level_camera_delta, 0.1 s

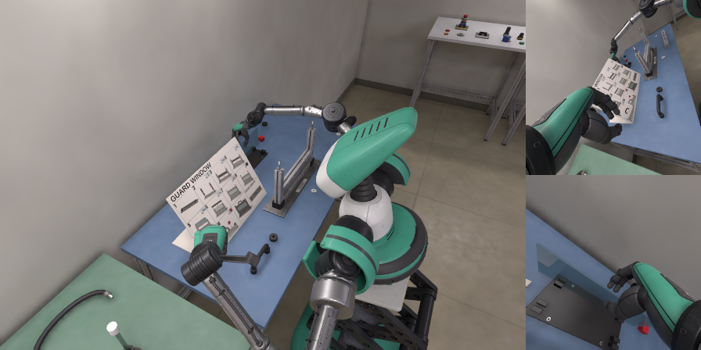R -115 921 1303, 2 100 -1, -88 2 48, 24, tips 15 28 125, 24 66 126, 6 66 126, -10 41 66, -21 39 60. L -120 717 523, -1 97 26, 4 26 -96, 16, tips 15 -31 124, 24 -62 125, 6 -62 125, -10 -41 66, -22 -39 60. Base. Camera 1791, -1 65 76, 100 1 0

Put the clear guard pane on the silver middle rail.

R500499500500500500496t500504500i500497500m500497500r500500500l500500500 L500500500t500501500i500500500r500500500l500500500 B500500500
